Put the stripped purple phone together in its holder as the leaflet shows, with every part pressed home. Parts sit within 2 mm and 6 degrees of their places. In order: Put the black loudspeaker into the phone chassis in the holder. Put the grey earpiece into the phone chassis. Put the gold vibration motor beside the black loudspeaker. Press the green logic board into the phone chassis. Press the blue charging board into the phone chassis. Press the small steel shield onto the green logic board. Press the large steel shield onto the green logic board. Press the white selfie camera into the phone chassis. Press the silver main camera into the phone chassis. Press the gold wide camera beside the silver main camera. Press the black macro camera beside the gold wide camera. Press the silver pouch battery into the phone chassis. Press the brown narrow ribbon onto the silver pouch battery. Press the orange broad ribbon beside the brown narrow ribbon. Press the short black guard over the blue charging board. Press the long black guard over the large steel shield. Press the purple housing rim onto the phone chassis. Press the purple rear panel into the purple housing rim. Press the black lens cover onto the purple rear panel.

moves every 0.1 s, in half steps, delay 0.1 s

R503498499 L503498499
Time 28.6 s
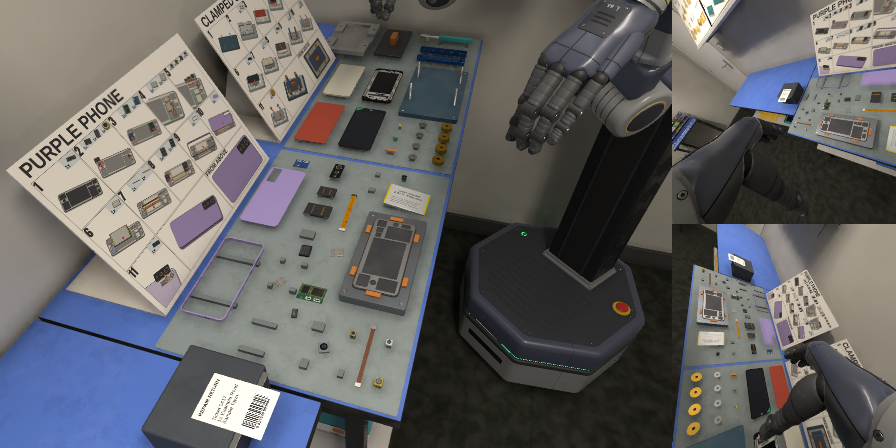C546 R536591480500600500416500446096t515488623i521606624m504606625r487607622l472604602e560601541 L566585372500600500584500554096t515512623i521394624m504394625r487393622l472396602e612601410

B501502498
B503507493
B506514486
L504502495 B509521479
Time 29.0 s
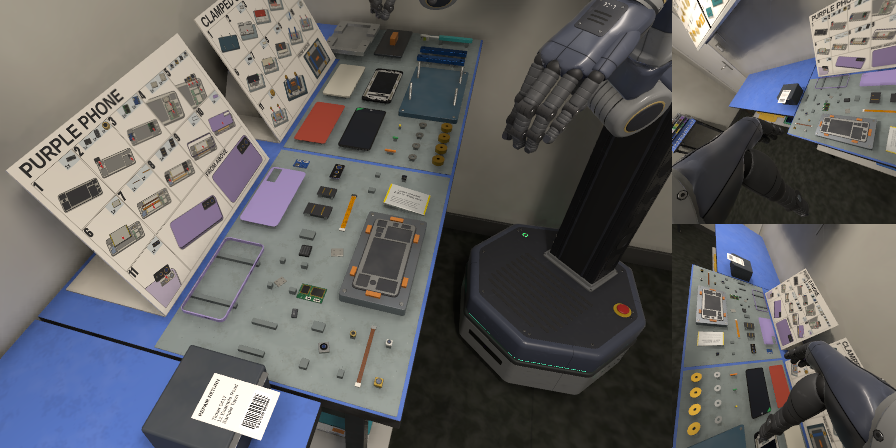C546 R536591481500600500415500447096t515488623i521606624m504606625r487607622l472604602e561601541 L565584372500600500585500553096t515512623i521394624m504394625r487393622l472396602e611601409

B513528473
B516534467
B519540461
B521545455
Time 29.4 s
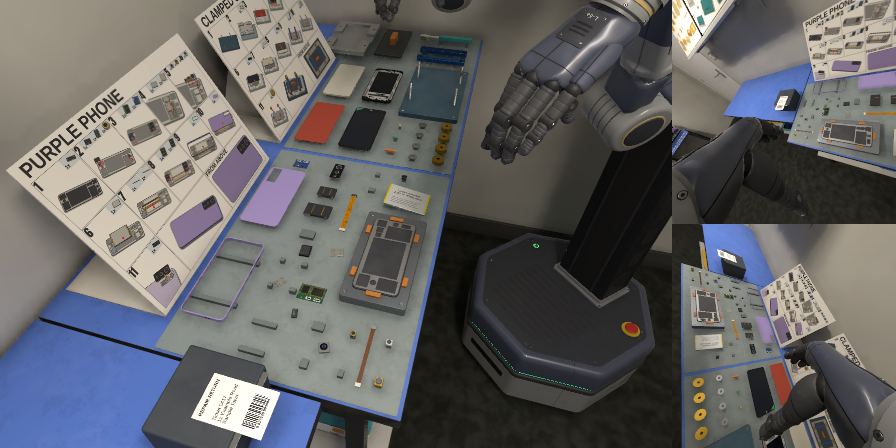C546 R538591477500600500411500455096t515488623i521606624m504606625r487607622l472604602e568601536 L557585366500600500589500545096t515512623i521394624m504394625r487393622l472396602e608601401

B524549451
B526553447
B528556443
B529559440
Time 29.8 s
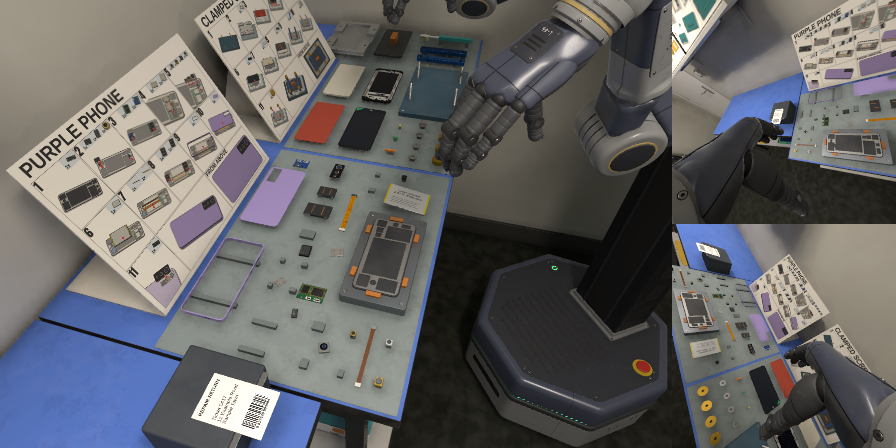C546 R542591472500600500405500470096t515488623i521606624m504606625r487607622l472604602e580601526 L543584360500600500595500531096t515512623i521394624m504394625r487393622l472396602e599601386

B530561439
B531562438
B531562437
B531562437
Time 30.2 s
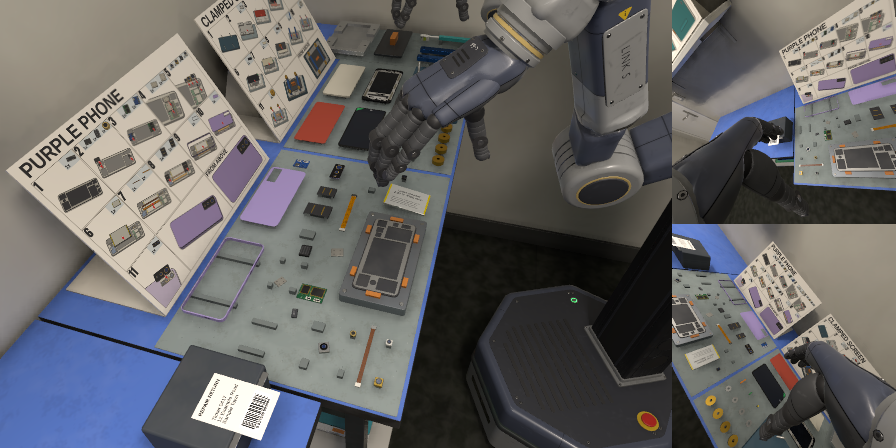C546 R545591465500600500401500488096t515488623i521606624m504606625r487607622l472604602e592601511 L525585354500600500599500512096t515512623i521394624m504394625r487393622l472396602e585601370

B530562438
B529560440
B528557443
B527553447
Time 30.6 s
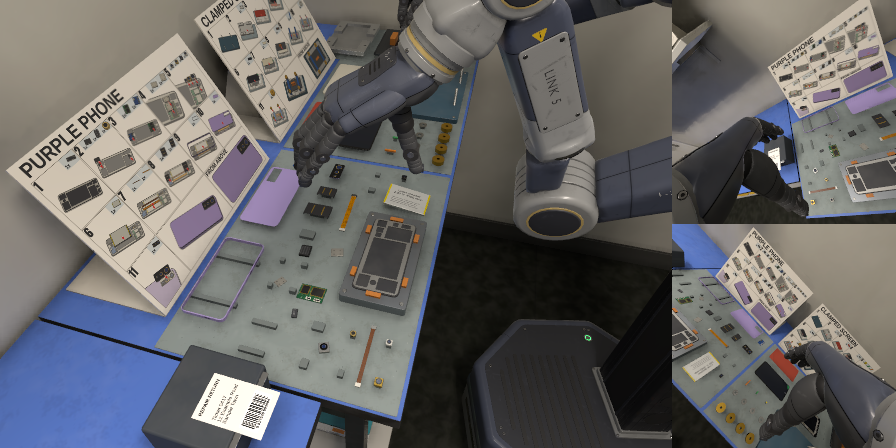C546 R547591457500600500400500507096t515488623i521606624m504606625r487607622l472604602e602601493 L506585352500600500600500493096t515512623i521394624m504394625r487393622l472396602e568601357

B524549450
B522545455
B519541460
B516535466
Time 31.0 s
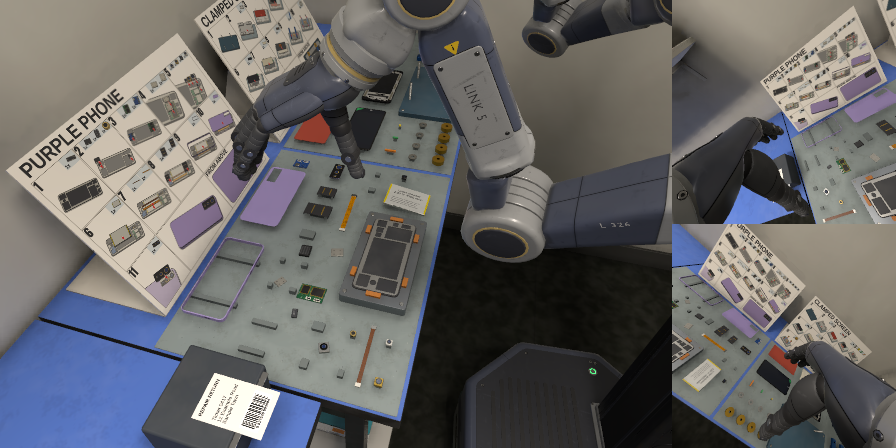C546 R546591451500600500402500522096t515488623i521606624m504606625r487607622l472604602e607601478 L491585354500600500598500478096t515512623i521394624m504394625r487393622l472396602e552601349

L504498500 B513528472
B510522478
B507515484
B504508491
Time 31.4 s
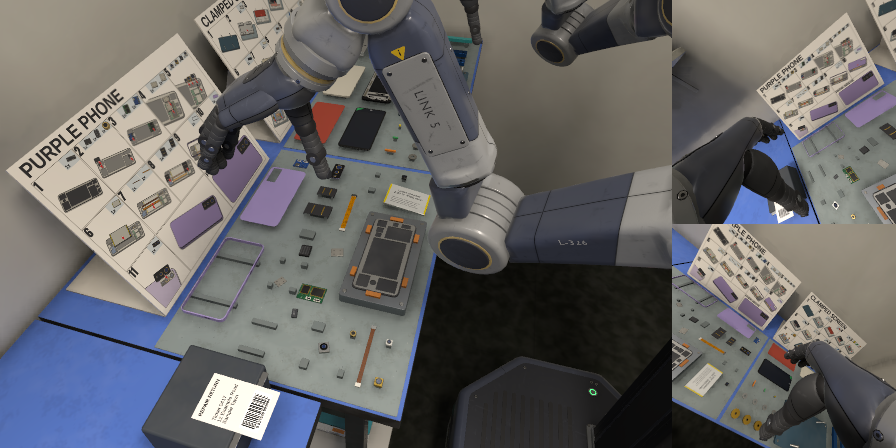C546 R546591448500600500405500530096t515488623i521606624m504606625r487607622l472604602e609601469 L483585355500600500595500470096t515512623i521394624m504394625r487393622l472396602e542601345

hold
hold
hold
hold
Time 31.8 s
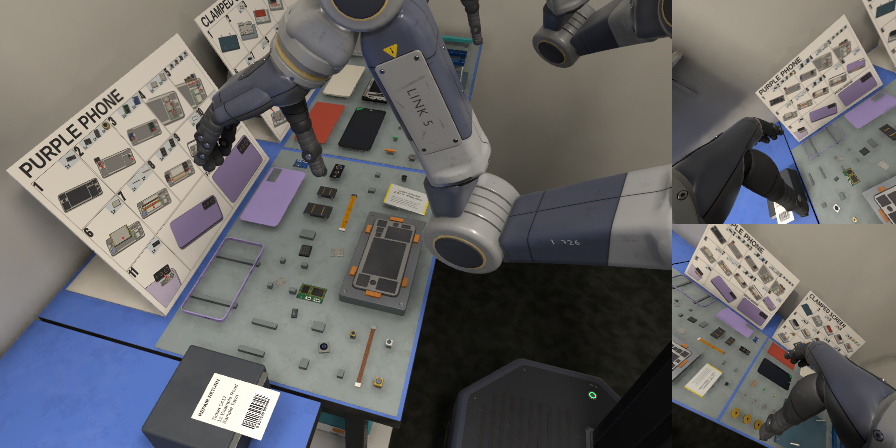C546 R546591448500600500405500531096t515488623i521606624m504606625r487607622l472604602e609601467 L482584356500600500595500469096t515512623i521394624m504394625r487393622l472396602e540601345

hold
hold
Li499500500m500505500r500501500
Li497500500m500529496r500518501l500505503
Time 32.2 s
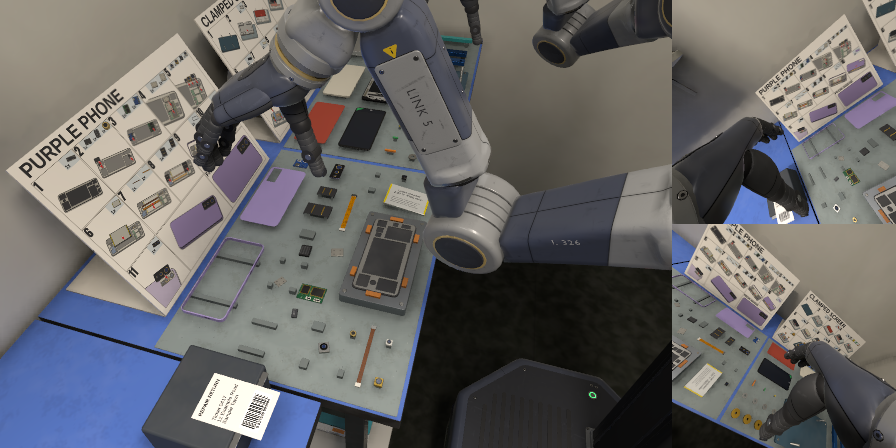C546 R546591448500600500405500531096t515488623i521606624m504606625r487607622l472604602e609601467 L482585356500600500595500469096t515512623i521394624m504394625r487393622l472396602e540601345

Li496500500m501553477r501548490l503533506
Li495500500m502553460r502563461l507560489
Lm502531455r502544449l507557460
Lm501511471r501517457l502530455
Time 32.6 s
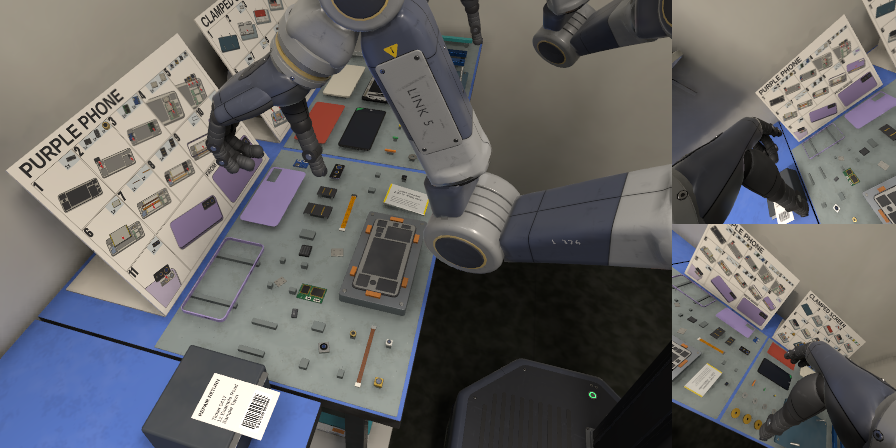C546 R546591448500600500405500531096t515488623i521606624m504606625r487607622l472604602e609601467 L482585356500600500595500469074t515512623i516395624m505452595r489453598l477445602e540601345

Lm500501489r501502480l500506469
Lm500501497l501499489
hold
Lr500500499l501500498
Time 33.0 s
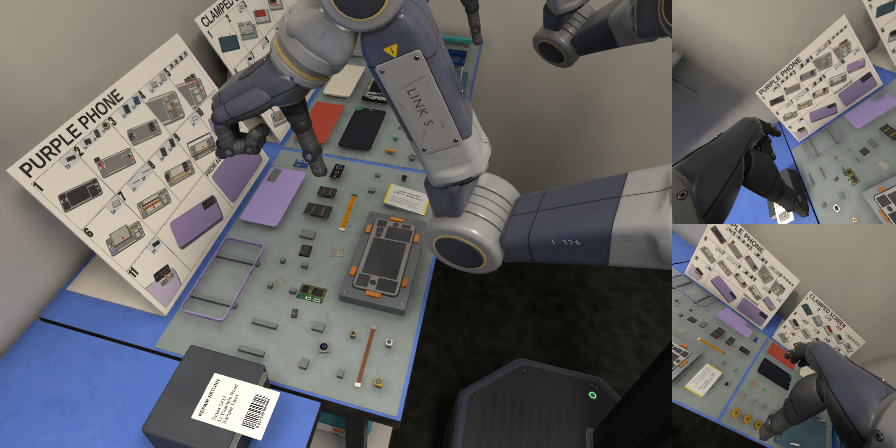C546 R546591448500600500405500531096t515488623i521606624m504606625r487607622l472604602e609601467 L482585356500600500595500469072t515512623i515395624m506456575r490460567l478461561e540601345

hold
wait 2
L490512498499496502500t500499501i500505502
L476524502499492504500t500496501i500507502
L467532503496490505500t500495501
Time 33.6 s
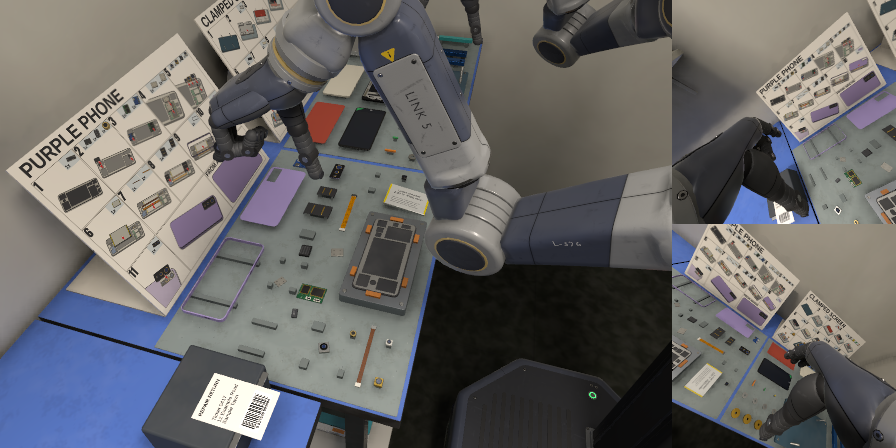C546 R546591448500600500405500531096t515488623i521606624m504606625r487607622l472604602e609601467 L480587356499600499596500471070t515512623i515397625m506457575r490460566l479461560e541601344

L463534501495490507500t500494501i500506500
L459538502495488507500t500494501i500504500
L454542502495488507500t500492501i500504500
L454544504497486508500t500491500i500505500
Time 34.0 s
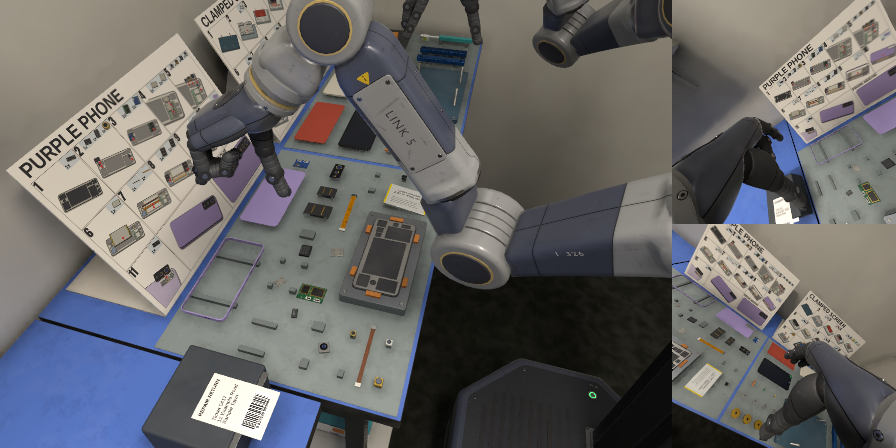C546 R546591448500600500405500531096t515488623i521606624m504606625r487607622l472604602e609601467 L471595357496600495598503480059t515505624i515405626m506457575r490460566l479461560e543605343

L454544504497486509500
L452546504495486509500t500497497i500504498
L448548502495484509500t500494493i500507490
L447550504495484509500t500495493i500505493
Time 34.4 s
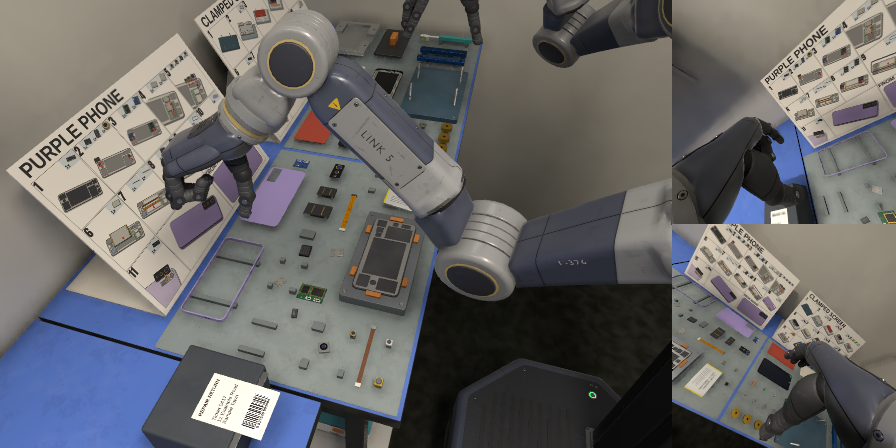C546 R546591448500600500405500531096t515488623i521606624m504606625r487607622l472604602e609601467 L460605358491599491599508490047t515496624i515411624m506457575r490460566l479461560e544608341

L447548506497486509500t500494491i500507488
L451544505497486509500t500495491
L454542502495486509500t501492489i501507491
L459540502495488507500i501504495
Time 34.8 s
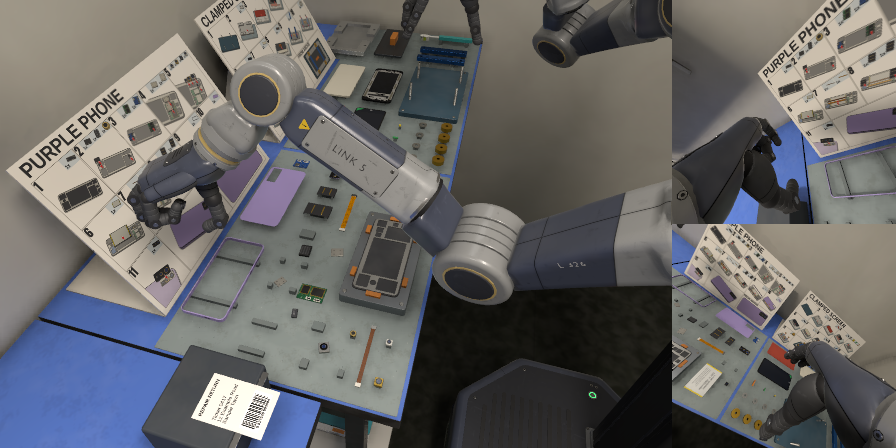C546 R546591448500600500405500531096t515488623i521606624m504606625r487607622l472604602e609601467 L448616359487598486599514501034t516488612i515420611m506457575r490460566l479461560e543608339

L461536503497490508500t501493496i501507498
L464530504497490508500t500496499i501503499
L473526503498492506500t500489498i501510497m500500497r500499498l500499498
L485514501499496504500t500497500i500504500m500499500r500499500l500499500
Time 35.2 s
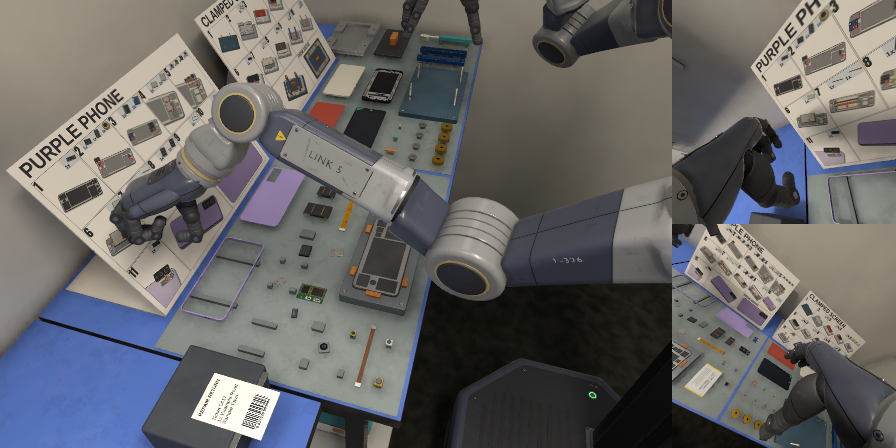C546 R546591448500600500405500531096t515488623i521606624m504606625r487607622l472604602e609601467 L439624360484597481598518508023t517480606i517427607m506457574r490460566l479461560e540606339

Lt500499500i500502501
Lt500502501m500500501r500500501
Lt500499499i500503499
Lt501490497i502511496m500500497r500500498l500500498
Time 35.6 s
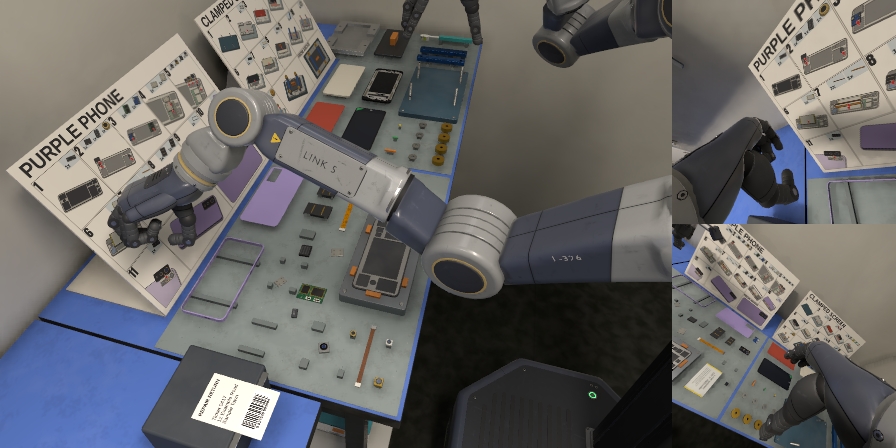C546 R546591448500600500405500531096t515488623i521606624m504606625r487607622l472604602e609601467 L438625360483597481598519509018t517477606i517431608m506456574r490459566l479460560e540605339

Lt500499500i500499500m500500501r500501500l500501500
L503498497m500500501
Lr500500501
hold
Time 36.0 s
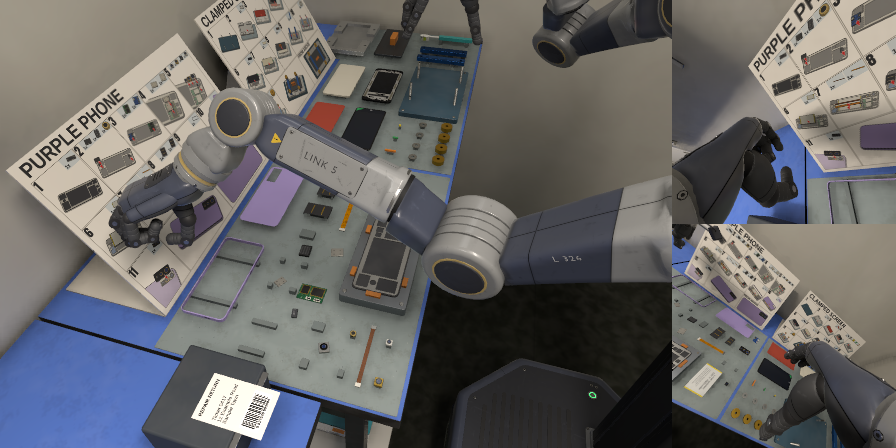C546 R546591448500600500405500531096t515488623i521606624m504606625r487607622l472604602e609601467 L438625360483597481598519509015t517474606i517431607m506456574r490460566l478461559e540605339

L501498496
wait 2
Rm500499500
Ri498500500m500485500r500492501l500499501
Ri496500500m500453485r500462496l502480507
Ri495500500m501445465r502437471l505448498
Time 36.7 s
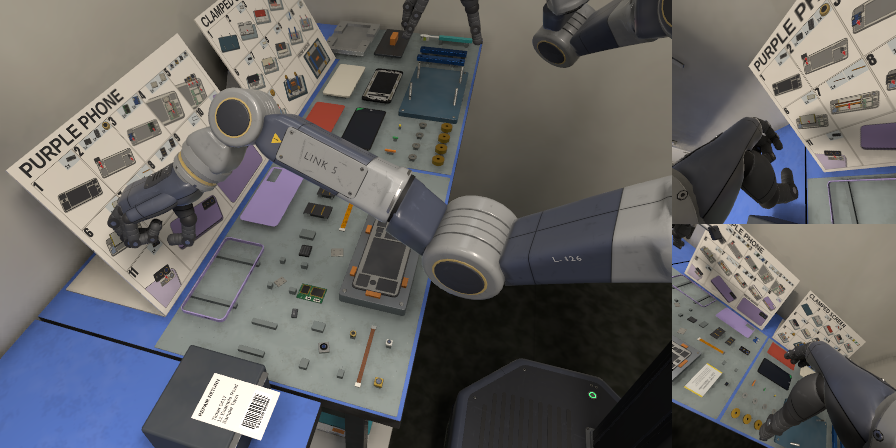C546 R546591448500600500405500531096t515488623i521606624m504602625r487605622l472604602e609601467 L438625360483597481598519509017t517475606i517430607m506456574r490460566l478461560e540605339

Rm502458453r502446450l507438471
Ri498500500m502482464r502474451l505459452
Rr501495473l502486462
Rl500500482
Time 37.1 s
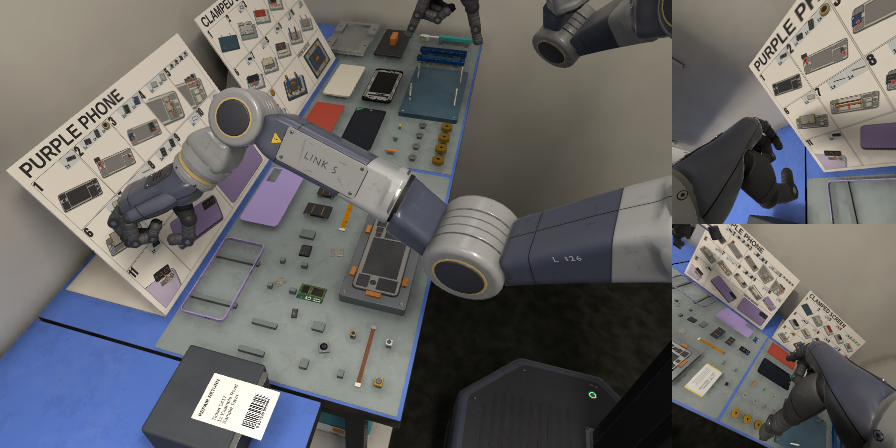C546 R546591448500600500405500531072t515488623i516604624m506545580r489540576l479539578e609601467 L438625360483597481598519509017t517475606i517430607m506456574r490460566l478461560e540605339

Rr501500498
R497506497500498500500t500504501i500496501m500500499r500501498l501501497e506502500 L510502502
R491518497500494500500t500520504i500480504m500500497r500500497l501500497e520502503 L523508508503504499500
R486530497500490500500t500505501i500496501m500501500r500500499l500500499e531504503 L532514516504506495500
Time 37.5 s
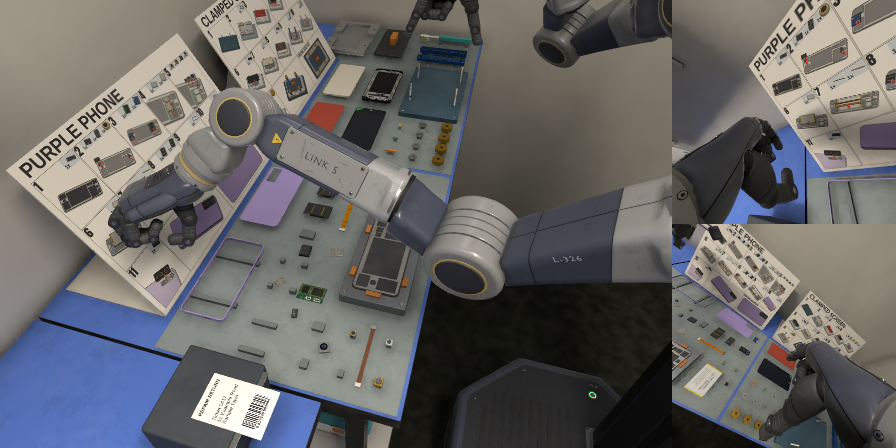C546 R546592448500600500405500530070t515489623i516604624m506543574r490540567l479539560e610601467 L438625361483597481598519509017t517475606i517430607m506456574r490460566l478461560e540605339

R482538496500488500500m500500501e532508499 L538516518504508495500
R479544494500486500500t500497499i500502499m500500501e526516493 L541516522504510495500
R476548491499486502500t500515502i500483502m500500498r500501499l500501499 L545520523504510495500
R474550490499484502500t500504500i500496500m499500500r500500501l501500501 L546522526505510493500
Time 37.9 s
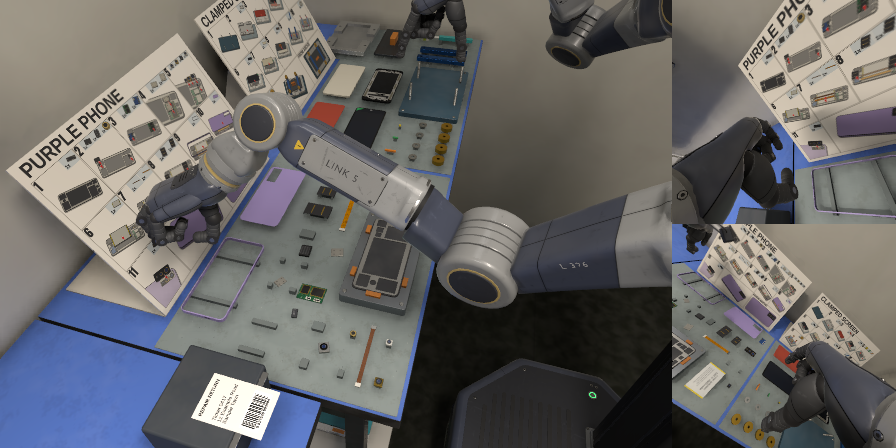C546 R542600447501600500402501521061t515495625i515598626m506543574r490540566l478539559e616603467 L446628365485598485599516504017t517475606i517430607m506456574r490460566l478461560e545610339

R471554491502484501500t500502500i500499500m500500501r500500501l501500501 L546522526505510493500
R470556493502482501500t500510500i500491500m500500499r500500498l500500499e509526482 L549522529505510493500
R470558493499482502500t500499499i500500499m500500501r499500500l500500501 L553526530505510493500
R470558495499482502500t500498499l500500501 L553526530505512493500
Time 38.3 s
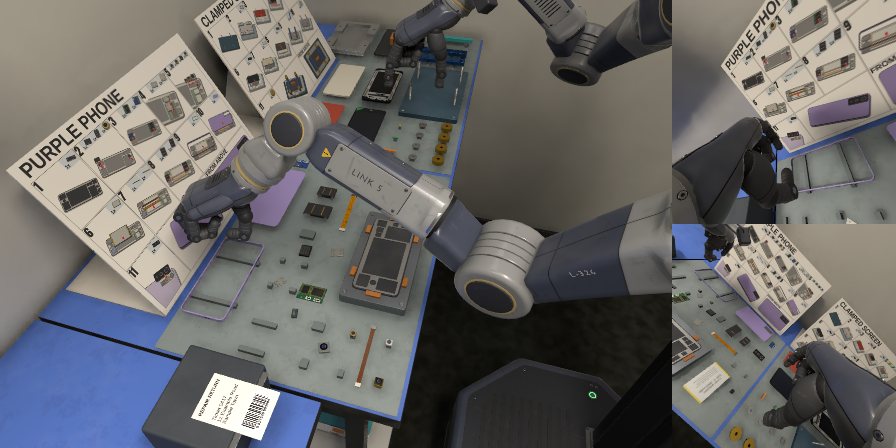C546 R535612446501600500400501508048t515503626i515589627m506544574r490540566l479539559e618610463 L457634372488599489599511496017t517475606i517430607m506456574r490460566l478461560e551616339

R470556495502482501500t500496498i500504495m500500501r500500501l500500501 L554524528505512493500
R470556493502482501500t500501496i500498493 L552524526505512493500
R470554493499482502500t500504495i500496492 L552524528505512491500
R472552494499484502500t500504493i500496493 L550524527505510491500
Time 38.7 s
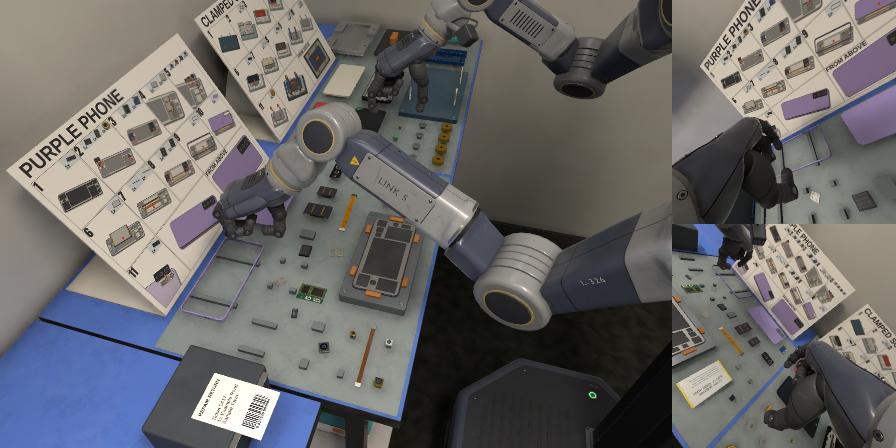C546 R528626445501600500400501494046t515504624i515587622m506544574r490540566l478539560e618615458 L468640379492599493599507488017t517475606i517430607m506456574r490460566l478461560e558621338

R474550495500484500500t500503494i500496493e494506493 L546524526505510493500
R474548495502486501500t500505491i500495493 L544522525506510496500
R477544494502486501500t500506491i500496492 L541520522504510495500
R479538492499488502500t500505492i500496495 L537518520504508495500
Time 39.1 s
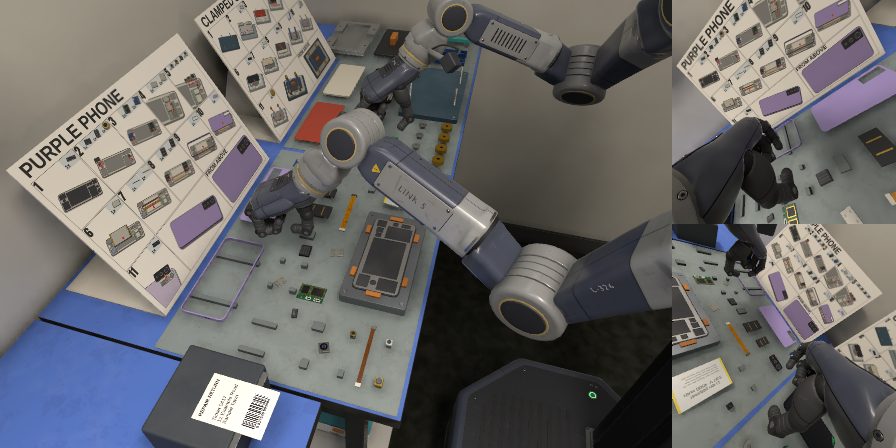C546 R521637445501600500402501482038t515510615i516581613m506544574r490540566l478539560e617617456 L479645386497600497598503480017t517475606i517430607m506456574r490460566l478461560e564624337

R483532494499490502500t501505495i501496498 L534516519504506495500
R488522498500492500500t501504498 L524510511503504497500
R494508498t501507498i501494498m500500499r500500499l501500499
Rt500502500i500499500m501500500r499500500l501500500 L503500499
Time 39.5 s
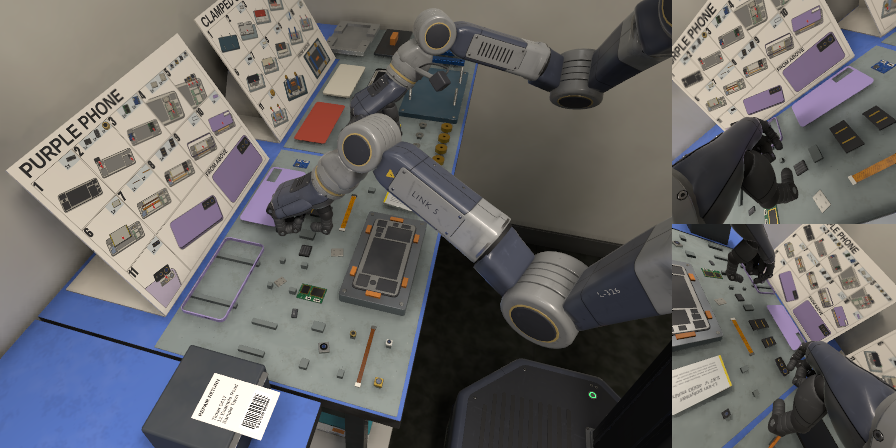C546 R517645444501600500403500474028t516517607i516576608m506544574r490540566l478539560e615618455 L486649390500600500597500475017t517475606i517430607m506456574r490460566l478461560e567626336

Ri500501500m500500501r500500501 L501498498
Rt500498500m500500501r500500501
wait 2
R503498497
hold
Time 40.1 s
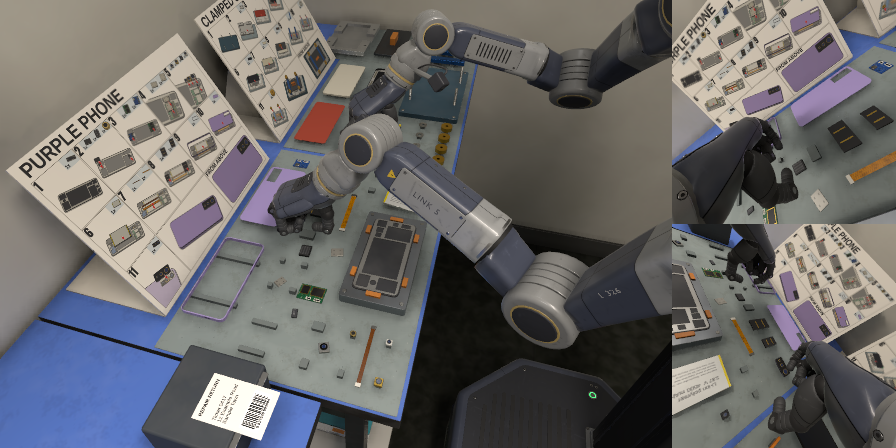C546 R517645444500600500404500474026t516518606i517575607m506544575r490540566l479539560e615618455 L486649390500600500597500475017t517475606i517430607m506456574r490460566l478461560e567626336

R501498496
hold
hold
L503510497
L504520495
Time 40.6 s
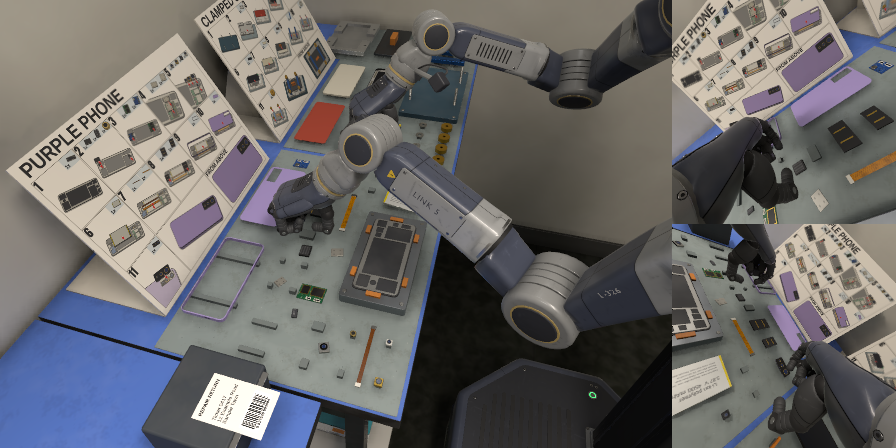C546 R517645443500600500404500474026t516518606i517575607m506544575r490540566l479539560e615618455 L486649390500600500597500475017t517475606i517430607m506456574r490460566l478461560e567626336

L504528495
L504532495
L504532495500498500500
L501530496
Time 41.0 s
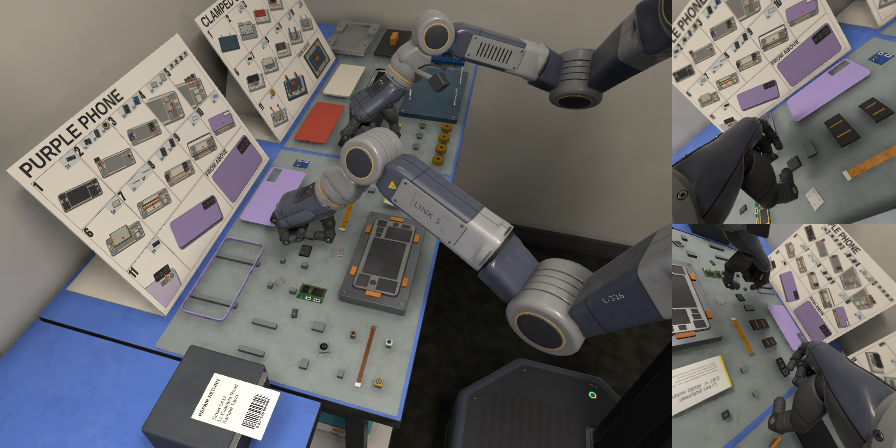C546 R517645443500600500404500474026t516518606i517575607m506544575r490540566l479539560e615618455 L486655390500600500597500475017t517475606i517430607m506456574r490460566l478461560e568628334

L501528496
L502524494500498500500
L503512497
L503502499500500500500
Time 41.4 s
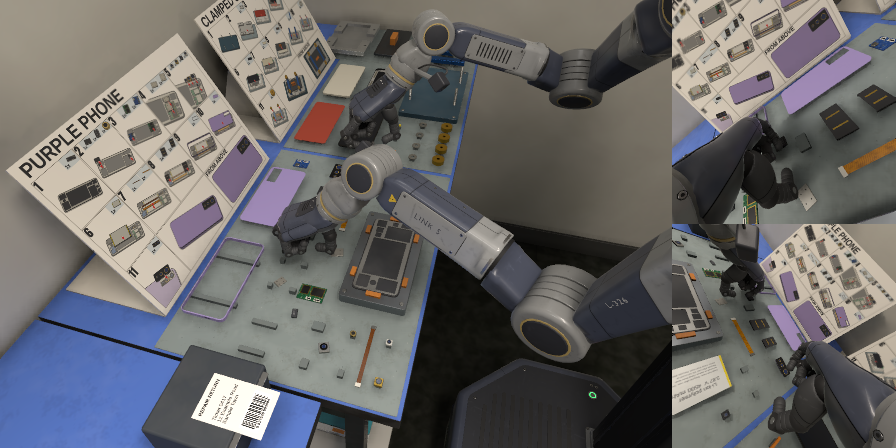C546 R517645444500600500404500474026t516518606i517575607m506544575r490540566l479539560e615618455 L487661389500600500597500477017t517475606i517430607m506456574r490460566l478461560e570629332

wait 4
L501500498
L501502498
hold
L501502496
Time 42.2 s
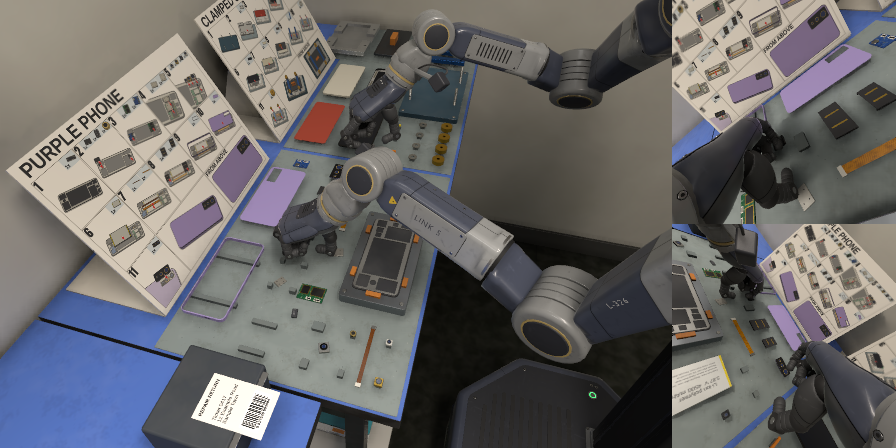C546 R517645443500600500404500474026t516518606i517575607m506544575r490540566l479539560e615618455 L487662389500600500597500477017t517475606i517430607m506456574r490460566l478461560e570629332

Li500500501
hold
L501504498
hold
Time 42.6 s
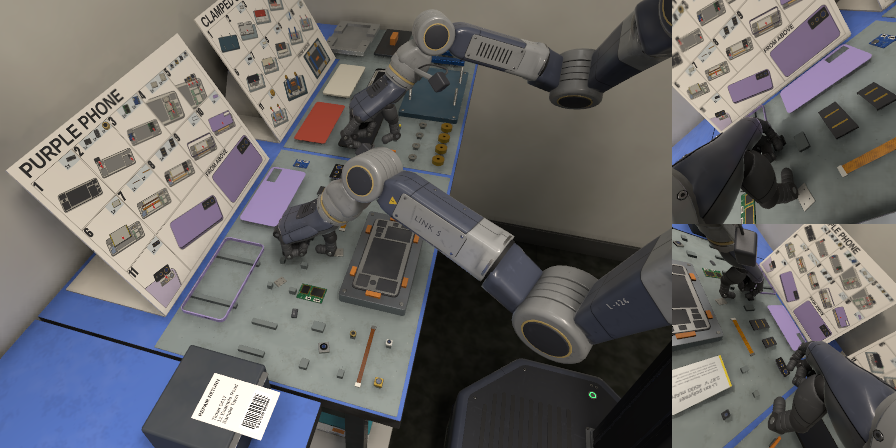C546 R517645444500600500404500474026t516518606i517575607m506544575r490540566l479539560e615618455 L487662389500600500597500477016t517475606i517431607m506456574r490460566l478461560e570629332

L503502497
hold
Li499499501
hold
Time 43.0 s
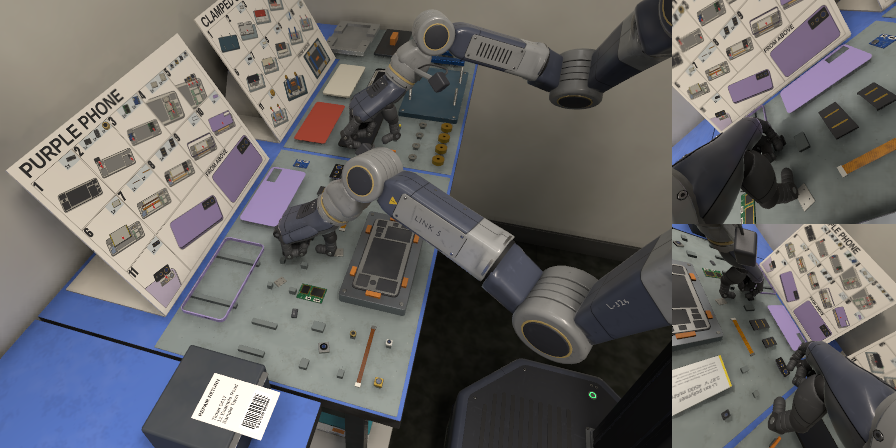C546 R517645443500600500404500474026t516518606i517575607m506544575r490540566l479539560e615618455 L487662389500600500597500477016t517475606i517431607m506456574r490460566l478461560e570629332

hold
L501494498
L501486498
L498484499
